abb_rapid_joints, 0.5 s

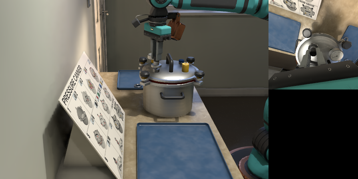R joints -4 -2 87 0 94 158, 634 37 1098, 0 0 -100, 43 -90 0, 21. Camera 820 1115 1439, -9 -91 -40, -100 9 0
MoveAbsJ [-3.7,-1.6,87.1,0.1,94.5,158.0], vmax, fine, tool0;
g_MoveTo 20.7;

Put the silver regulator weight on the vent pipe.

MoveAbsJ [-3.7,-1.8,87.5,-0.1,93.9,158.0], vmax, fine, tool0;
g_MoveTo 35.7;
